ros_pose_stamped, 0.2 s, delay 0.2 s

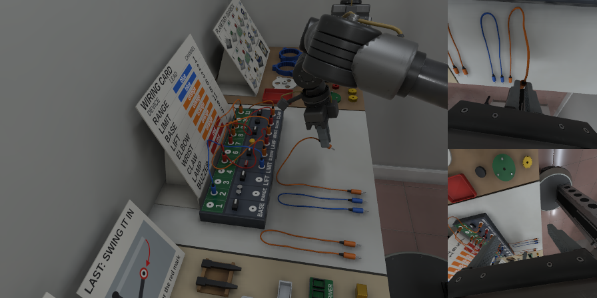R 380 -392 244, 0 42 -91, -100 0 0, 100. L 426 -30 134, -26 4 -96, -16 -99 0, 11. Base. Camera 469 762 739, 23 -75 -63, -97 -23 -8
right_pose: {position: {x: 0.3804, y: -0.3918, z: 0.2439}, orientation: {x: -0.691, y: 0.689, z: 0.154, w: 0.153}}
right_gripper: {position: 0.0999}
left_pose: {position: {x: 0.4263, y: -0.0299, z: 0.1345}, orientation: {x: -0.988, y: 0.078, z: 0.135, w: 0.011}}
left_gripper: {position: 0.0114}
base: {forward: 0.0000, left: 0.0000, turn_left: 0.000}

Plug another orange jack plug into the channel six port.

right_pose: {position: {x: 0.3805, y: -0.3917, z: 0.2440}, orientation: {x: -0.691, y: 0.689, z: 0.154, w: 0.153}}
left_pose: {position: {x: 0.4920, y: -0.0428, z: 0.1553}, orientation: {x: -0.992, y: 0.129, z: -0.011, w: -0.001}}
left_gripper: {position: 0.0000}
base: {forward: 0.0001, left: 0.0000, turn_left: 0.000}
